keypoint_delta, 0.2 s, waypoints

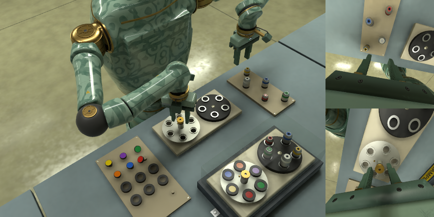R -6 832 698, 1 100 -1, 96 -1 -29, 40. L 248 779 944, 0 100 0, -81 0 -59, 47. Camera 1764, -6 74 67, 100 8 0

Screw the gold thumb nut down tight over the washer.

R500500499498499486503499517 L500500500
